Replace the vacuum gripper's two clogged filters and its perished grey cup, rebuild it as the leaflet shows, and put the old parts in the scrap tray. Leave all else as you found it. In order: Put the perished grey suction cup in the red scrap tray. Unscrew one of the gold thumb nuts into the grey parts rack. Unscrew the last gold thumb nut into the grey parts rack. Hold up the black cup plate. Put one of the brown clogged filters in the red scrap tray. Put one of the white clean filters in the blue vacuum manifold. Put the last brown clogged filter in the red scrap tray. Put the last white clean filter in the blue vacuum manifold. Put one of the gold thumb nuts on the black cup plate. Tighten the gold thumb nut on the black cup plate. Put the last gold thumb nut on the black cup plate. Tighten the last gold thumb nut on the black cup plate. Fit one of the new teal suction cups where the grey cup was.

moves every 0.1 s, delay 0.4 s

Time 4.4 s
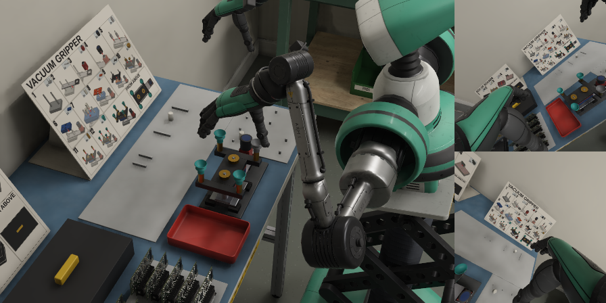C542 R506713588500600500408499540096t515488623i521606624m504606625r487607622l472604602e580690643 L511706494499600500592501460096t515512623i521394624m504394625r487393622l472396602e555728444

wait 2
Li501500500r500511501l500502501
Li502500500m501500500r500542494l502524507
Li502500500m502500500r502563467l506554496
Lr503549448l507560468
Ll505537455
Lr501503481l501510466
Ll500500486
Lr500500498l500498495
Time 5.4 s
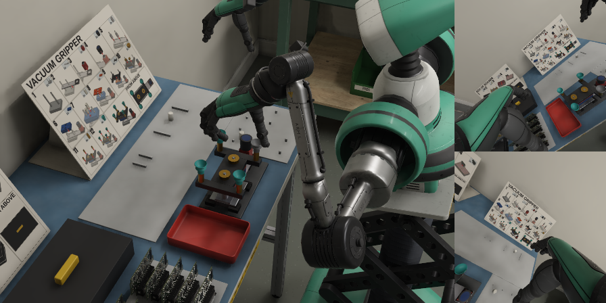C542 R506713588500600500408499540096t515488623i521606624m504606625r487607622l472604602e580690643 L511706494499600500592501460096t515512623i523395624m505394625r489451601l476439605e555728444

Lr500499496l500499497
Ri501500500r500489501l500498501
Ri502500500m501500500r500458494l502476507 Lr500500498
Ri502500500m502500500r502437467l506446496 Lr500500499
Rm502500500r503451448l507440468
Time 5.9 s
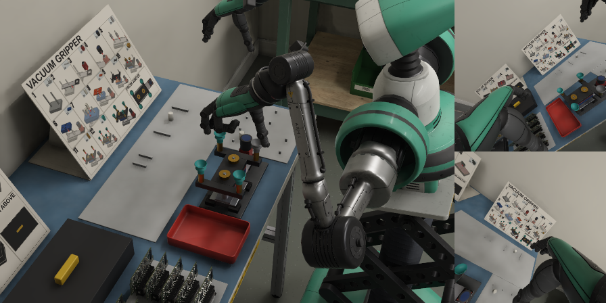C542 R506713588500600500408499540096t515488623i521606624m504606625r487607622l472604602e580690643 L510706494499600500592501460096t515512623i523394624m506394625r490460569l479461561e555728444

Rl505463455
Rl501490466
Rl500500486
Ri500498501r500501495l500501494 Li500502501
Rt500506501i500491501m500494500 Lt500494501i500509501m500506500
